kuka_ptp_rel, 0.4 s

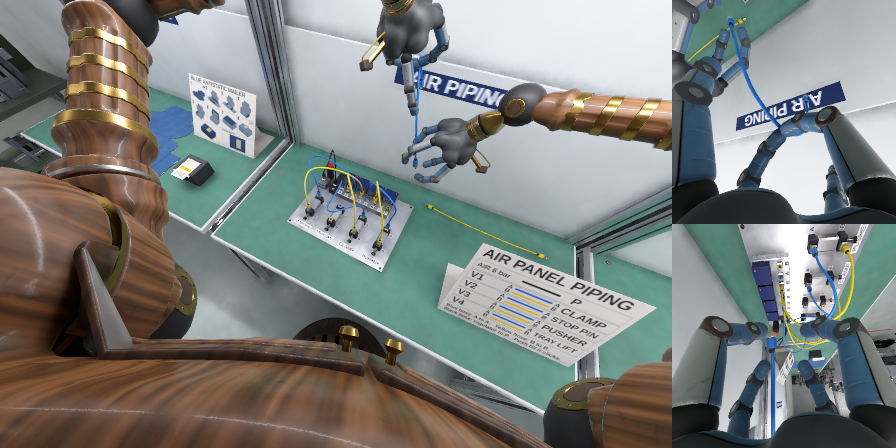R joints 51 102 -104 110 110 -42 -65, 686 -97 344, 15 52 -84, -45 79 41, 70, tips 0 -45 179, 45 0 179, 0 45 179, -44 0 179. L joints 36 105 -80 104 84 -62 -15, 779 -25 573, 50 -39 -77, 11 91 -39, 0, tips 0 7 164, 116 0 177, -1 -9 164, -129 0 171. Torso joints 444. Base. Camera 104 16 872, 49 13 -86, 25 -97 0

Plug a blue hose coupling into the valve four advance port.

R: GRIP(69.5)
